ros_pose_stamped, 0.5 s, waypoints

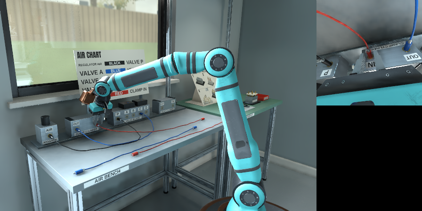R 783 300 68, 40 -3 -92, 7 100 0, 26. Camera -278 1014 483, 64 -73 -25, -75 -66 1
pose: {position: {x: 0.7830, y: 0.3001, z: 0.0677}, orientation: {x: 0.035, y: 0.978, z: -0.008, w: 0.203}}
gripper: {position: 0.0259}

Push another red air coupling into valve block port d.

pose: {position: {x: 0.7225, y: 0.2337, z: 0.1138}, orientation: {x: 0.149, y: 0.968, z: -0.031, w: 0.201}}
